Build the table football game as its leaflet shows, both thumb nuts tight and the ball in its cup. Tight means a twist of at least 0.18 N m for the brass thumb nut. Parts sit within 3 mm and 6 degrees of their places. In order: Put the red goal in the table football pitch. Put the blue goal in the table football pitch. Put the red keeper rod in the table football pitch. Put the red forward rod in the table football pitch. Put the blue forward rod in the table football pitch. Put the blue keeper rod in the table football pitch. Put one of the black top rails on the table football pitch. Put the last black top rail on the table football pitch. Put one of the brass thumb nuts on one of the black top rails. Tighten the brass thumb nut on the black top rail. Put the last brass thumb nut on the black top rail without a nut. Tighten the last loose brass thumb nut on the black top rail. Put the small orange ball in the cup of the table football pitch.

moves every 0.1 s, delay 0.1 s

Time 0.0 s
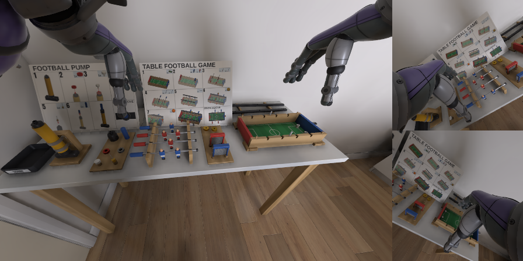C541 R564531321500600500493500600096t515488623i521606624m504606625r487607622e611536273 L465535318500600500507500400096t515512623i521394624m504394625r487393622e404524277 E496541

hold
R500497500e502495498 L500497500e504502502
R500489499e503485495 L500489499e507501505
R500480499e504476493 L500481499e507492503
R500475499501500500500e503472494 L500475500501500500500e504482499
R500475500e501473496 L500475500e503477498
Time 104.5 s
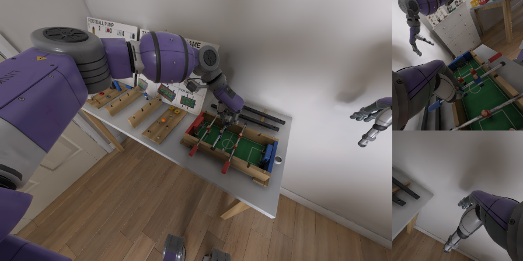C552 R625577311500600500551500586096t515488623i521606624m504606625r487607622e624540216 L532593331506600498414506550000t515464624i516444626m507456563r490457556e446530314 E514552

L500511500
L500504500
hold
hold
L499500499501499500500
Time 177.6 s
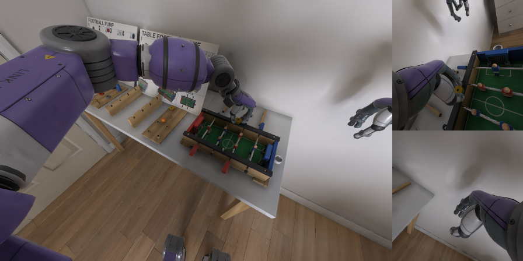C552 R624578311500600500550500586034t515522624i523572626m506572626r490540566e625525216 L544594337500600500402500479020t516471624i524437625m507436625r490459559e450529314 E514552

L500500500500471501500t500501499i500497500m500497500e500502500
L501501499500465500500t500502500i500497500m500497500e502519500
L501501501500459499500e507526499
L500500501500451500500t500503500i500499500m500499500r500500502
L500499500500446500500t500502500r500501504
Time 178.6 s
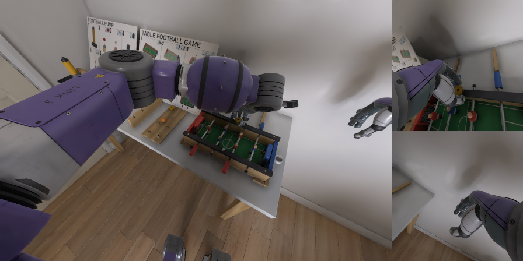C552 R624577311500600500550500586034t515522624i523572626m506572626r490540566e625525216 L544594337501600500516500401029t516475624i524432625m507431625r490460565e472538312 E514552

L500501499500477501500
L500500499500489501500
hold
hold
hold
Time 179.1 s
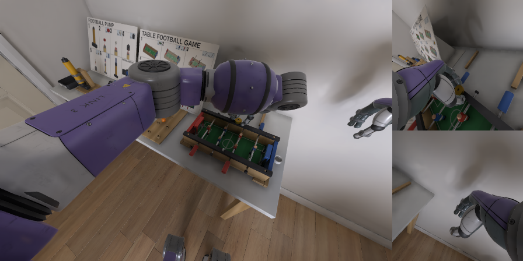C552 R624578311500600500550500586034t515522624i523572626m506572626r490540566e625525216 L544594337500600500553500415029t516475624i524432625m507431625r490460566e482540308 E514552

Lt499497500i500503500m499504500
hold
Li500503500m500505500
L500500501t500498500i500504500m500504500
Lt500498501m500499500
Lt500502501i500500501m500501500
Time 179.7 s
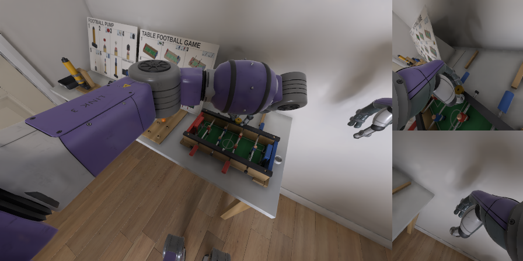C552 R624578311500600500550500586034t515522624i523572626m506572626r490540566e625525216 L544594337500600500553500415022t515473624i524436625m506436625r490460566e483540308 E514552

Lt501488497i499504499m500506498r500500499
Lt503472490i498512496m499515494r500500497
L500500500500503500500t504467486i498515494m499517492
L500499500500511500500t503471488i498513495m499515493r500500497e490493505
L499499500500523500500t502476491i498512496m500514494r500500497
L499499501500539500500t501478492
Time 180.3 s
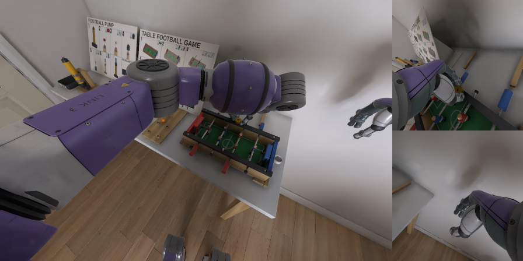C552 R624578311500600500550500586034t515522624i523572626m506572626r490540566e625525216 L544594337500600500547500412017t516469624i524438625m506437625r490460563e481539309 E514552

L499499501500551500500t500480493i499510497m500512495r500500497e454492512
L499499500500556500500t500479493r500499497
L499499500499558500500e451492507
L499499500499557500500m500511496r500499498
L499499500500555499500t499481494i498508497r500499498e464493501
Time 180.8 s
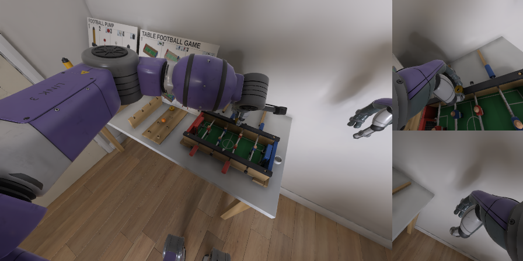C552 R624578311500600500550500586034t515522624i523572626m506572626r490540566e625525216 L544595337499600500463500407017t516470624i524438625m506438625r490459558e460535314 E514552

L499499500500549499500t499482494m500511496e477489500
L499499500499543499500t499484495i499508498m499511496r500499499
L500499501499536499500t499491498i500505499m499506498
L500499501500529499500t500499500i500501500m500501500r500500501
L500500501500516499500t500501500i500499500m500499500r500501501
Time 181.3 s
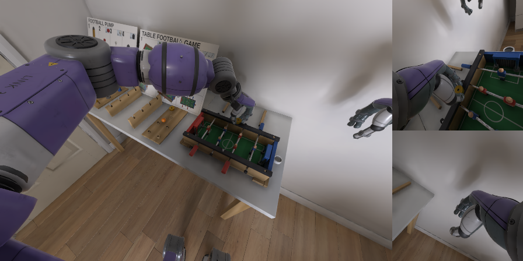C552 R624578311500600500550500586034t515522624i523572626m506572626r490540566e625525216 L544595337499600500406500465018t516471624i524438625m506437626r490458556e449533314 E514552

L500500501500498500500t500501500i500498500m501498500
L500500500500481500500t500501500i500498500m500498500
L500500499500469500500t500502500i500497500m500497500
L500500499500462500500t500503500m500497500
L501500500500456500500t500502500
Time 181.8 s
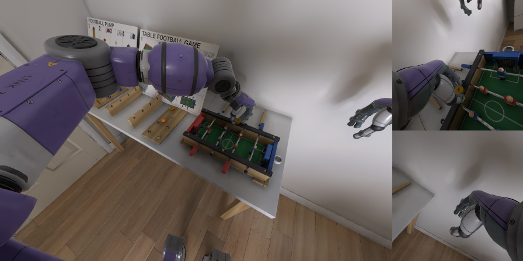C552 R624578311500600500550500586034t515522624i523572626m506572626r490540566e625525216 L544595337500600500411500455024t516473624i524435625m507434626r490459557e449532314 E514552

L501500500500448500500t499501500i500499500m500498500r500501504
L501500500500443500500i500499500r500501506e537504499
L501499500501442500500i500499500
L501499500501442500500r500500505
L501500499500442501500t500499500i500501500m500502499r500500504e553508488
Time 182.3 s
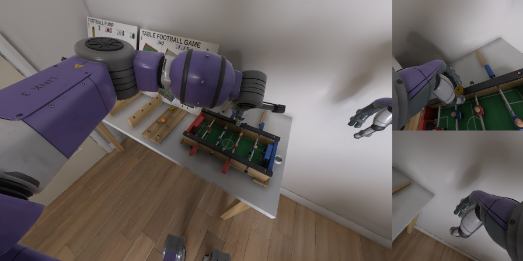C552 R624577311500600500550501586034t515522624i523572626m506572626r490540566e625525216 L544594337500600500481500402028t515475624i524432625m507431626r490460562e463533314 E514552

L500502498500452501500t500494500i500505500m500506499
L500501498500467501500
L500501499500486501500
L500501500500506501500t501488496i499505498m499504498r500500499
L499501500500526501500t503474490i498511496m499511495r500500497
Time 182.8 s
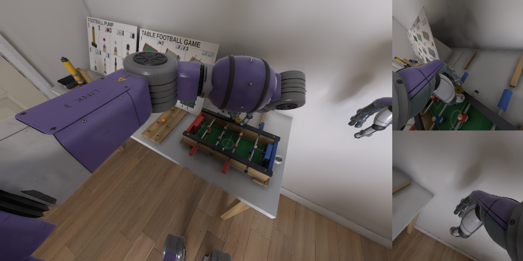C552 R624577311500600500550500586034t515522624i523572626m506572626r490540566e625525216 L544594337500600500549500413021t515472625i524436626m507435625r490460566e481537309 E514552

L499501501500544500500t504467485i497515494m499515493e461490512
L499500501500554500500t503470487m500514494r500500497
L499500502500557500500t502468486i497516495m500515494r500500497
L500500502499558500500m500514494r500500497e452493506
L500500501499558500500t500470487i498515495m499513495r500500497
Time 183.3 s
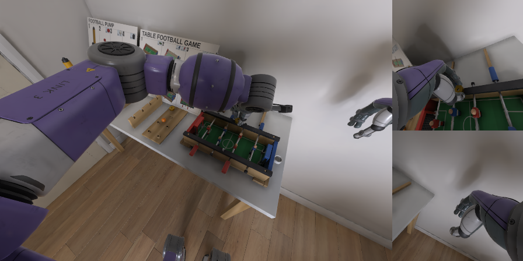C552 R624578311500600500550500586034t515522624i523572626m506572626r490540566e625525216 L544595337500600500477500403016t518469624i524438625m506438624r490460562e463534314 E514552

L500500500500553500500t499473490i498512496m499510496r500500497e471491501
L500500500500546499500t498479493i499509497m500508497e482489500
L500500501499541499500t497485495i499507498m501506498r500499498
L501500501500534499500t499493498i500503499m500503499r500499500
L501500501500526499500t501500500i499500500m499501500r500500501
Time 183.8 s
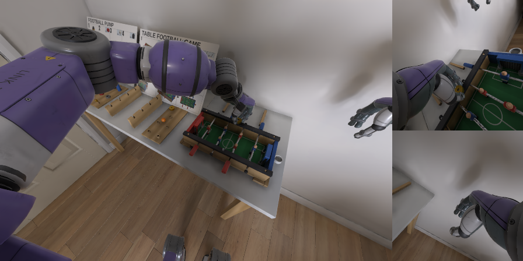C552 R624577311500600500550500586034t515522624i523572626m506572626r490540566e625525216 L544594337499600500409499458017t517469624i524438625m506437625r490460558e450530315 E514552

L500500501500510499500t501500500i500499500m499499500
L500500501500493500500t500501500i500498500m500498500
L500500500500477500500i500498500m500497500
L500500500499466500500t500503500i500496500m500496500
L500500500500460500500t500503499m500498500
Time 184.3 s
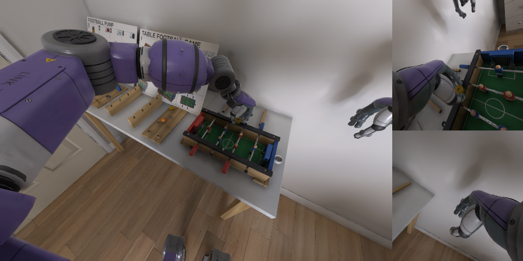C552 R624577311500600500550500586034t515522624i523572626m506572626r490540566e625525216 L544594337499600501407500464022t517472624i524435625m505436625r490460559e449530314 E514552

L501499500500453500500r500500501
L502499500500447499500t499501500m501499500r500500504
L501499500501443500500t498500500r500500505
L501500499501443500500t498500501r500500505e546506495
L501500498500443500500m500499500
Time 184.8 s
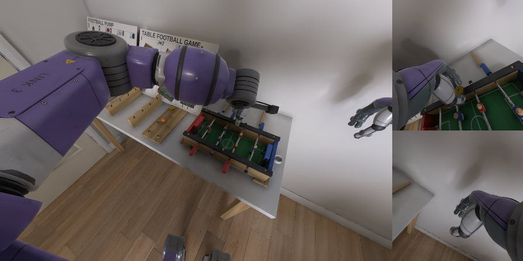C552 R624577311500600500550500586034t515522624i523572626m506572626r490540566e625525216 L544594338500600500468500405028t517475624i524432625m506433625r490460563e460531314 E514552

L500500499500445501500t499499500i499502500m500501500r500500502
L500501498500457501500t500495500i499505500m500504501e541507487
L500501498500471501500t500494500
L500501499500492501500i500504500m500504500
L500501499499511501500t500494498i500503499m500503498
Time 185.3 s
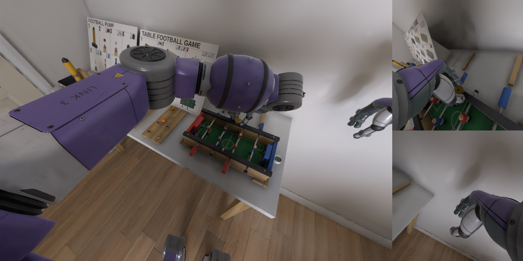C552 R624578312500600500550500586034t515522624i523572626m506572626r490540566e625525216 L544594337501600501548500412021t515472624i523436625m506435626r490460566e481536309 E514552

L500500500500532501500t502481494i499510497m500509496r500500498
L500500500500547500500t503470487i498515494m500514493r500500497e458490513
L500500500500555500500
L500499500499557500500t502472488i498514495m500514494r500500497e451491508
L500499500499557500500t502473490m499513495r500500497
